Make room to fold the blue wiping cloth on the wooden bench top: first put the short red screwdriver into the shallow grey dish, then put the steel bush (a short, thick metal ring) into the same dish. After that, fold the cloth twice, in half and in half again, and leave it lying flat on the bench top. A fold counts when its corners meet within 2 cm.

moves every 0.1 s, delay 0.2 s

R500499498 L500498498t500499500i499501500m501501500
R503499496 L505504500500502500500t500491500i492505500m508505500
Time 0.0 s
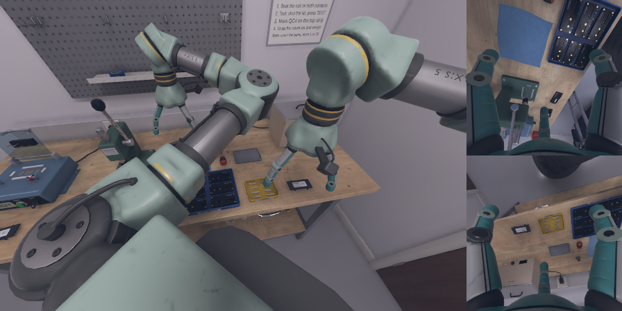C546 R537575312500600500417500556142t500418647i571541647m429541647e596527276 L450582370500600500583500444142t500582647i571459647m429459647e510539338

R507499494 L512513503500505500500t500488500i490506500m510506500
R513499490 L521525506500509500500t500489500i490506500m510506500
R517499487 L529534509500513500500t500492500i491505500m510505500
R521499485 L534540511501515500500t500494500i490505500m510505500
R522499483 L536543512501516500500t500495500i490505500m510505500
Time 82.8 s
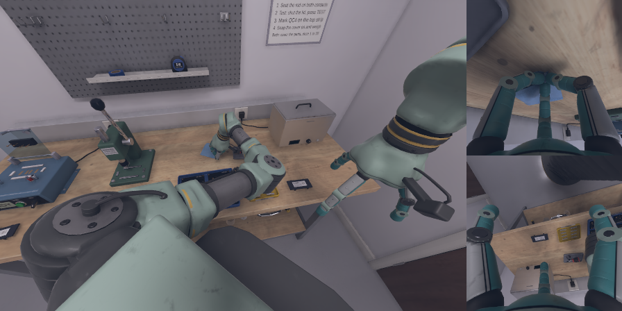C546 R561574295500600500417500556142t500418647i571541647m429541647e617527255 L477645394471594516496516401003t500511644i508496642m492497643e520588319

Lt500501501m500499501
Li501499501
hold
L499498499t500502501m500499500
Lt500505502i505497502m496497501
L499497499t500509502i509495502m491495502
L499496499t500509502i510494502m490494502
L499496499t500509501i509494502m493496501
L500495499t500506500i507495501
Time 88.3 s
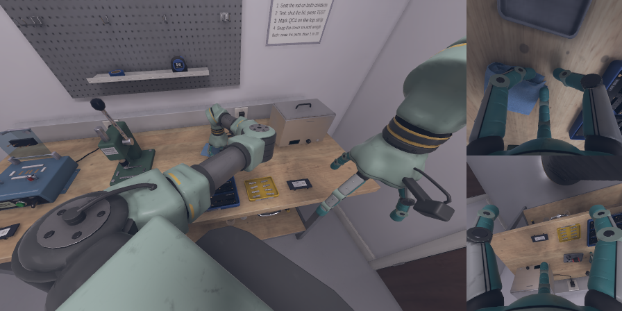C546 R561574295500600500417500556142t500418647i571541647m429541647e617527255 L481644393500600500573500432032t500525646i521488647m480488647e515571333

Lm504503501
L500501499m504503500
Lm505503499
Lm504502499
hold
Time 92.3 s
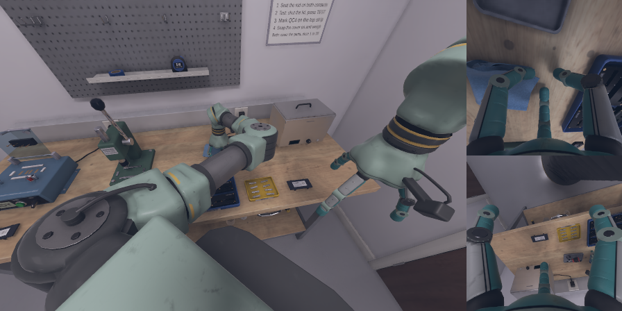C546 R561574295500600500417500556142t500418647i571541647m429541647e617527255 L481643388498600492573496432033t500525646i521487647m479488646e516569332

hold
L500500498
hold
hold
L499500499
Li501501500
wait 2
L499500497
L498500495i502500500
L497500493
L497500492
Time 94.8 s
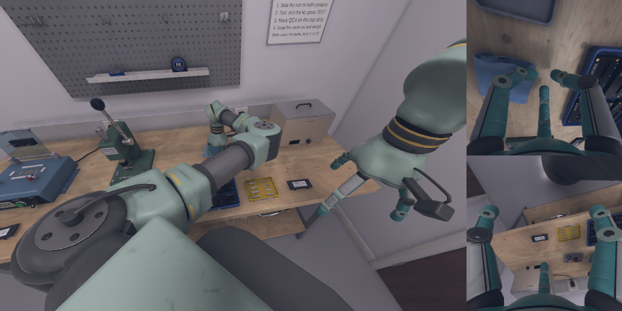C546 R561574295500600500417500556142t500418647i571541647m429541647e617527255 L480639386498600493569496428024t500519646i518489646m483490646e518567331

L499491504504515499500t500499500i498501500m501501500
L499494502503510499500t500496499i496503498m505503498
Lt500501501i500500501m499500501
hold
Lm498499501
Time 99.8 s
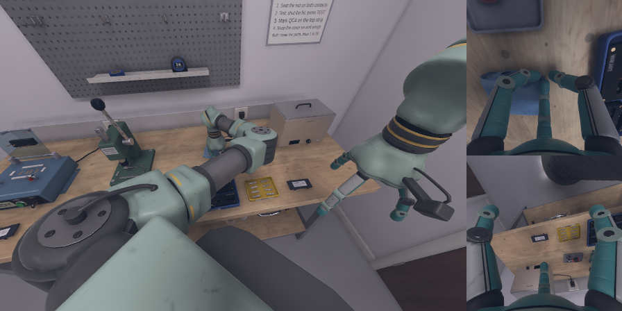C546 R561574295500600500417500556142t500418647i571541647m429541647e617527255 L480644389506600500548497413010t500517647i514492646m494497646e516572332

L500479498
L499478498
L499481498
L499487499
hold
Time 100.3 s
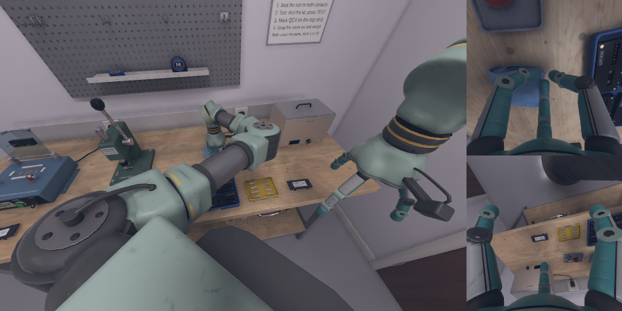C546 R561574295500600500417500556142t500418647i571541647m429541647e617527255 L480638388506600500548497413012t500517647i517490648m494497646e517567331

hold
hold
hold
Lm496497500
hold
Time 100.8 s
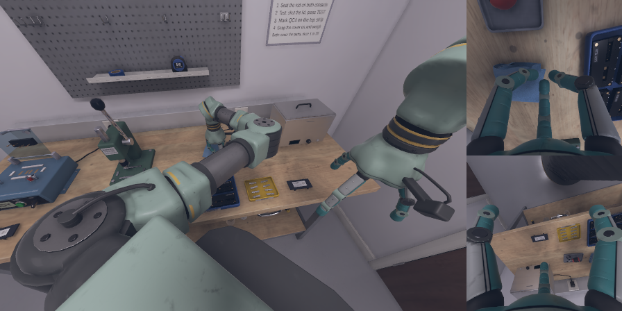C546 R561574295500600500417500556142t500418647i571541647m429541647e617527255 L480635388506600500548497413012t500517647i517490648m494497646e517565332

Lm495497501
Lm494497501
L500499499
hold
hold
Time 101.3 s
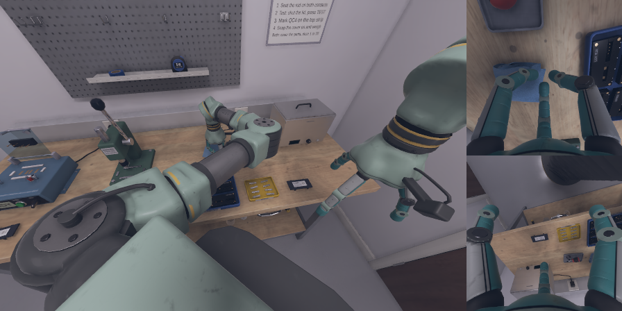C546 R561574295500600500417500556142t500418647i571541647m429541647e617527255 L480635388506600500548497413017t500517647i517490648m489493646e517565332

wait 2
L501505499500494499500
L502511500500489499500
L502516501500486498500
L501517501500488499500
L501516500500492499500
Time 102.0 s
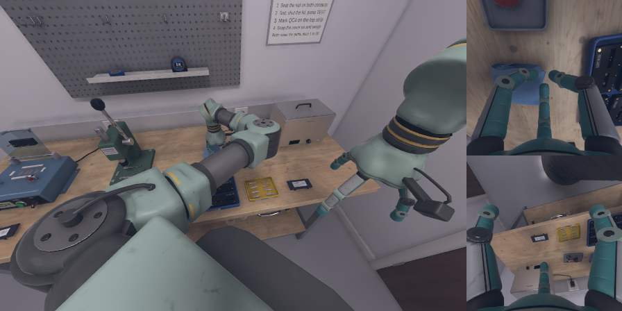C546 R561574295500600500417500556142t500418647i571541647m429541647e617527255 L481638389507600500556496417018t500517647i517490648m487492646e517566332

L500513499
L500507499
hold
hold
hold
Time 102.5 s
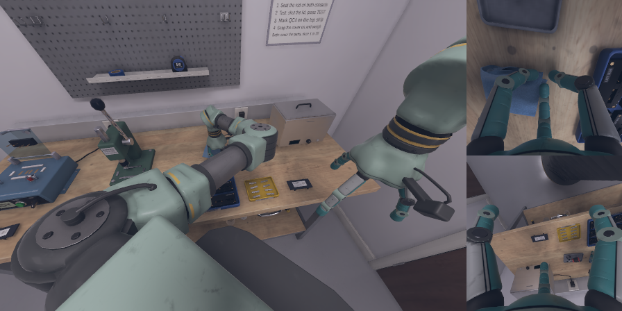C546 R561574295500600500417500556142t500418647i571541647m429541647e617527255 L481644389508600501563496422018t500517647i517490648m487492646e516570332

L500500499
L500501499
hold
hold
L500501498
L500502499
hold
hold
L499502498
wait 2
Li497502500m504502500
hold
Lm504502500
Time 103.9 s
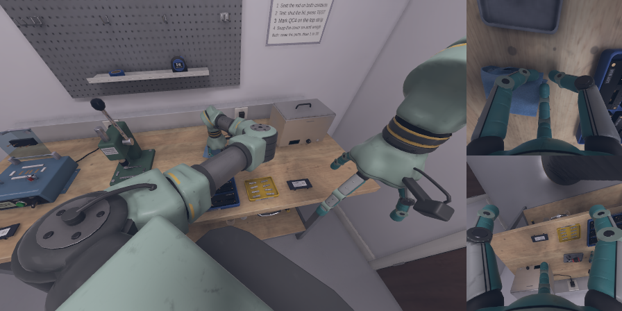C546 R561574295500600500417500556142t500418647i571541647m429541647e617527255 L481644390508600501563496422017t500517647i516491647m487493646e516570332

Lm504502500
hold
Lm502501501
hold
hold
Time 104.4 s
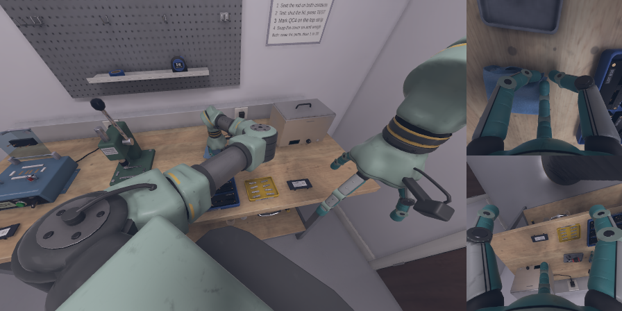C546 R561574295500600500417500556142t500418647i571541647m429541647e617527255 L481644390508600501563496422011t500517647i513493646m493496646e516570332

hold
L500496499
L500492498
L500489498
L499487498
hold
L499494499
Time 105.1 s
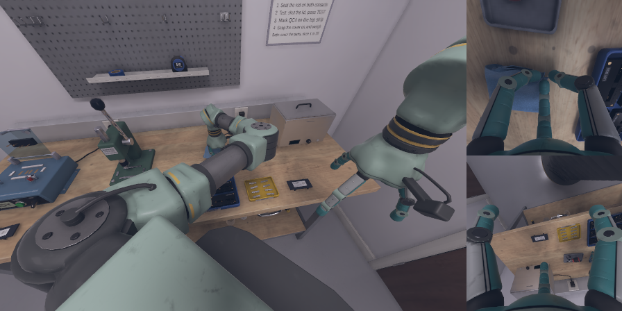C546 R561574295500600500417500556142t500418647i571541647m429541647e617527255 L482642389508600501563496422011t500517647i513493647m493496647e516569332

hold
hold
hold
L502499494500500503500
L504500490500500505500
L505503489500500506500
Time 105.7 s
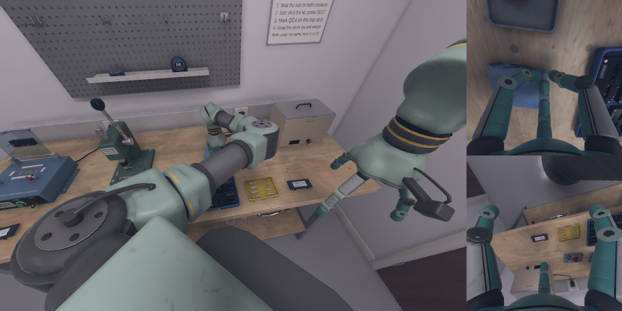C546 R561574295500600500417500556142t500418647i571541647m429541647e617527255 L481641389508600501563496422011t500517647i513493647m493496647e516567332

L503505493500500505500
L501507496
L500508498499500502500
L499506499
L499504500
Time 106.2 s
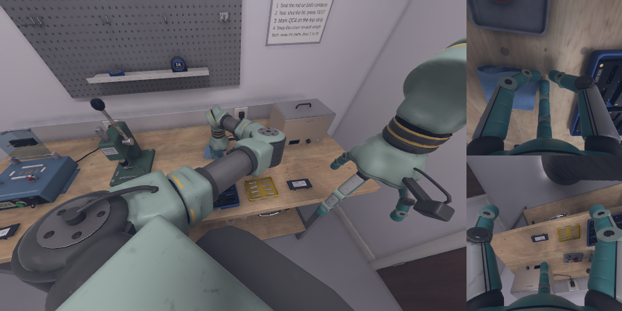C546 R561574295500600500417500556142t500418647i571541647m429541647e617527255 L482643386500600500563500422011t500517647i513493647m493496647e520570328

L498501500
L498501499
L497501499
L496500499
hold
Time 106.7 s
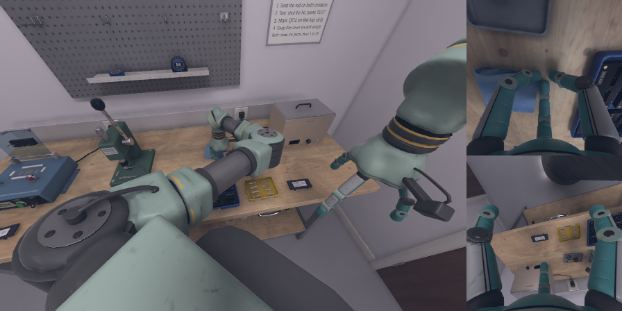C546 R561574295500600500417500556142t500418647i571541647m429541647e617527255 L482644387500600500563500422010t500517647i513494646m493496647e519571328

hold
L498497499
L499493499
L499488499
L500483499
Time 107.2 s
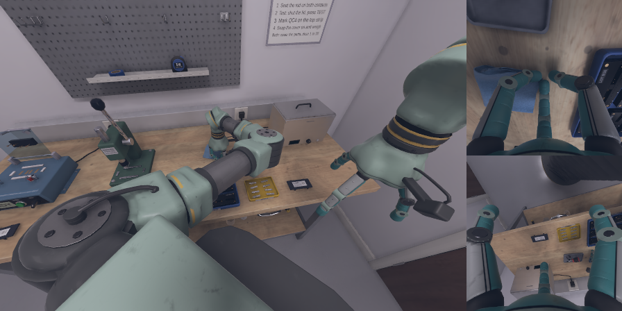C546 R561574295500600500417500556142t500418647i571541647m429541647e617527255 L482644387500600500563500422010t500517647i513494646m493496647e519571329

L500482499
L499484499
L499490499
hold
hold
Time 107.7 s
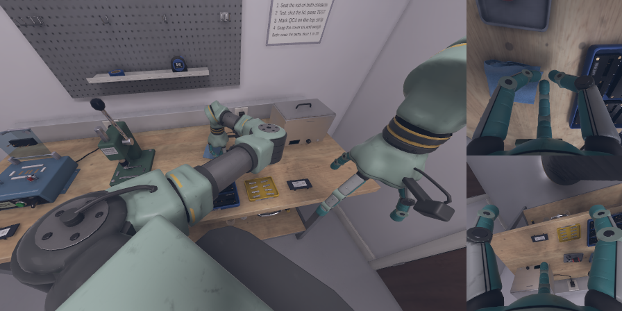C546 R561574295500600500417500556142t500418647i571541647m429541647e617527255 L482638387500600500563500422010t500517647i513493647m493496647e520567329

hold
L498485498t500505500i506496500m488493500
L497470497t500511500i511493500m483490500
L493453494
L488446490
L484447488
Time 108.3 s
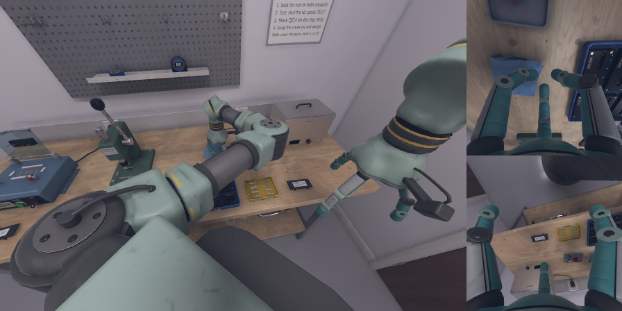C546 R561574295500600500417500556142t500418647i571541647m429541647e617527255 L481631386500600500563500422028t500524647i519489647m483490647e520564329

L483454487
L484466488
L487476491
L492486494
L497493497500500500500
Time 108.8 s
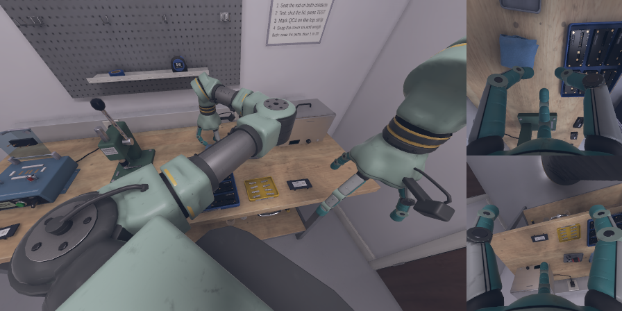C546 R561574295500600500417500556142t500418647i571541647m429541647e617527255 L475611382500600500563500422039t500528647i524486647m476486647e521551329

hold
L500499499
hold
hold
hold
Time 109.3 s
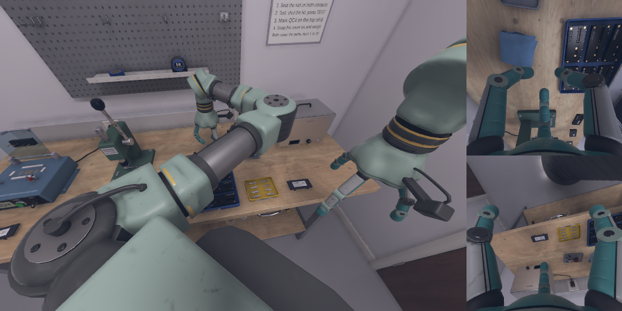C546 R561574295500600500417500556142t500418647i571541647m429541647e617527255 L473609381500600500563500422039t500528647i524486647m476486647e521549329

hold
hold
hold
hold
hold
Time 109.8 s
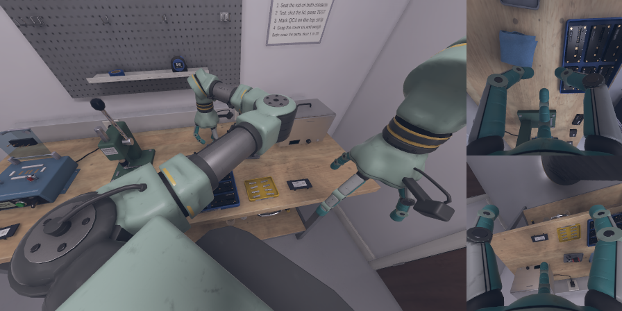C546 R561574295500600500417500556142t500418647i571541647m429541647e617527255 L473609381500600500563500422039t500528647i524486647m476486647e521549329

done
